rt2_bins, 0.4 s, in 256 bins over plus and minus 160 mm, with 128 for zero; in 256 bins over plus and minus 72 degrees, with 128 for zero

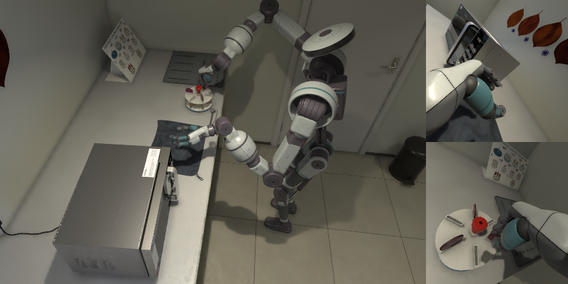R 709 -52 117, 0 0 -100, 95 -33 0, 0, tips 22 48 153, 34 67 155, 9 68 154. L 648 481 191, 97 0 -26, 0 -100 0, 56, tips 21 -20 153, 34 -96 154, 9 -96 154. Base. Camera 40 1543 1439, 24 -64 -73, -93 -37 2

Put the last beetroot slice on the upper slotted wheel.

0 128 128 125 128 128 128 255 128 128 128 128 128 128 128 128 128 128 128 128 128 128 128 135 128 128 128 128 128 128 128 128 128 128 128 128
